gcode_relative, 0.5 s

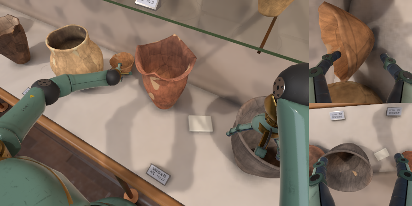R 381 -317 1056, 0 0 -100, 0 100 0, 83, tips 0 -50 96, 0 49 97. L 639 272 730, 70 37 -61, -54 -29 -79, 51, tips 0 31 97, 0 -30 97. Camera 142 -245 1434, 48 32 -81, 52 -85 -3

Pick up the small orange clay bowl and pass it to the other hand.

T1 G91 G1 X-1.1 Y3.0 Z-1.8 A0.8 B0.1 C-0.3 S67.9
T1 M100 (thumb) 0.0 10.0 0.0
T1 M100 (index) 0.0 -12.0 0.0
T2 G91 G1 X2.3 Y1.5 Z-3.7 A0.0 B0.0 C0.0 S41.7
T2 M100 (thumb) 0.0 -5.1 0.0
T2 M100 (index) 0.0 5.8 -0.1
